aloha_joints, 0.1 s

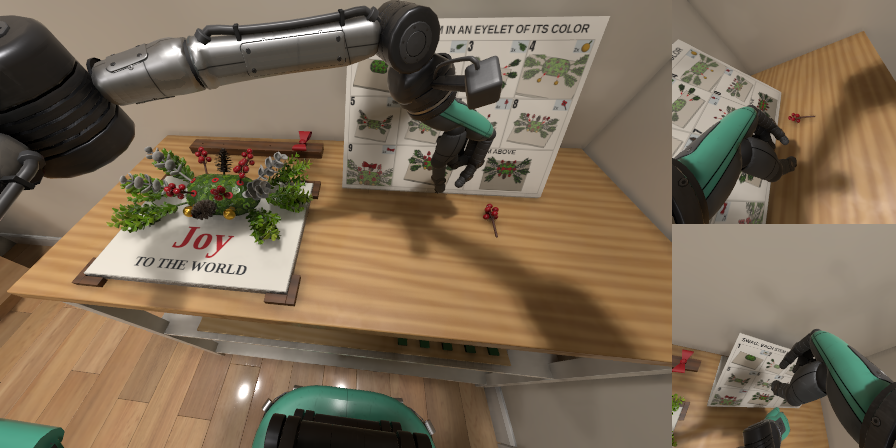R joints 148 6 -89 59 82 -102 67, 593 -5 1194, 9 -2 -100, 93 -34 9, 10, tips 15 29 125, 15 65 126, 6 44 75, -10 40 66, -22 39 60. L joints 115 17 -91 91 102 -53 8, 500 -142 905, -13 -8 -99, -40 92 -2, 10, tips 15 -29 125, 16 -65 126, 6 -43 74, -10 -40 66, -22 -39 60. Torso joints 132. Base. Head 6 36. Camera 206 9 1157, 61 9 -79, 10 -99 -3
[2.007, 0.305, -1.581, 1.580, 1.775, -0.926, 0.145, 0.11, 0.015, -0.029, 0.125, 0.016, -0.065, 0.126, 0.006, -0.043, 0.074, -0.010, -0.040, 0.066, -0.022, -0.039, 0.060, 2.577, 0.104, -1.556, 1.026, 1.437, -1.774, 1.177, 0.11, 0.015, 0.029, 0.125, 0.015, 0.065, 0.126, 0.006, 0.044, 0.075, -0.010, 0.040, 0.066, -0.022, 0.039, 0.060, 0.132, 0.000, 0.000, 0.000, 0.105, 0.628]

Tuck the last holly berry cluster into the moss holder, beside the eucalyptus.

[1.926, 0.107, -1.545, 1.316, 1.879, -0.973, -0.140, 0.10, 0.015, -0.029, 0.125, 0.015, -0.065, 0.126, 0.006, -0.044, 0.074, -0.010, -0.040, 0.065, -0.022, -0.039, 0.060, 2.576, 0.106, -1.556, 1.029, 1.438, -1.774, 1.178, 0.11, 0.015, 0.029, 0.125, 0.015, 0.065, 0.126, 0.006, 0.044, 0.075, -0.010, 0.040, 0.066, -0.021, 0.039, 0.059, 0.132, 0.000, 0.000, 0.000, 0.104, 0.628]
